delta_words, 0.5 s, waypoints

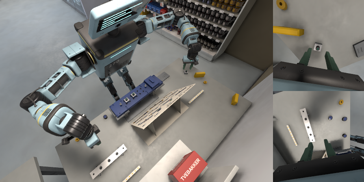R -249 644 149, 0 100 0, -63 0 77, 38. L 389 820 776, 1 100 0, -100 1 6, 46. Base. Camera 887, -6 83 56, 100 7 0

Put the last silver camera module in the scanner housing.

R right 0 L right 3 down 48 near 2 cw 1 B500500500
